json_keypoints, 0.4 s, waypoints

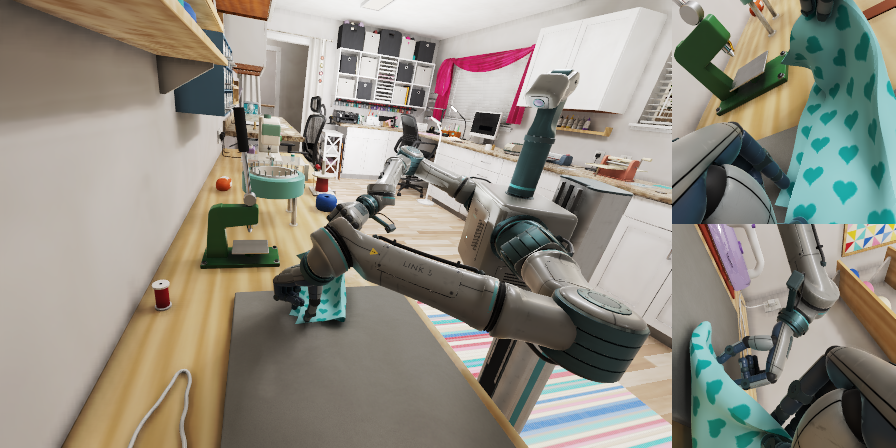R 507 200 111, 61 38 -70, -4 89 45, 0, tips 17 30 120, 22 45 118, 4 41 120, -8 28 64, -17 31 57. L 525 353 27, -2 2 -100, -78 62 3, 13, tips 15 -26 122, 15 -71 123, 6 -36 87, -9 -31 78, -18 -32 70. Camera 402 848 431, 13 -92 -37, -98 -19 11
{"right": {"points": [433.6, 153.8, 195.0, 507.0, 190.6, 106.8, 506.2, 208.4, 115.9], "thumb": [16.8, 30.4, 119.8], "index": [22.4, 44.6, 117.6], "middle": [4.5, 41.3, 119.5], "ring": [-7.6, 28.4, 64.4], "little": [-16.7, 30.9, 56.6]}, "left": {"points": [527.5, 350.6, 147.0, 512.2, 362.6, 27.5, 537.7, 342.5, 26.6], "thumb": [14.8, -26.1, 122.1], "index": [15.0, -70.7, 122.8], "middle": [6.1, -36.5, 87.2], "ring": [-8.6, -31.3, 78.5], "little": [-18.2, -32.2, 70.2]}}

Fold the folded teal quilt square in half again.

{"right": {"points": [434.3, 154.3, 194.7, 507.6, 191.0, 106.5, 506.8, 208.8, 115.6], "thumb": [16.4, 38.4, 117.1], "index": [21.1, 41.0, 115.8], "middle": [5.2, 38.4, 117.8], "ring": [-7.8, 28.4, 63.3], "little": [-15.8, 30.5, 58.0]}, "left": {"points": [533.1, 358.6, 142.9, 522.1, 366.9, 23.3, 537.8, 354.5, 22.7], "thumb": [15.3, -36.0, 121.1], "index": [15.9, -61.9, 122.1], "middle": [6.1, -36.5, 87.4], "ring": [-8.7, -31.4, 77.9], "little": [-17.4, -32.9, 70.9]}}
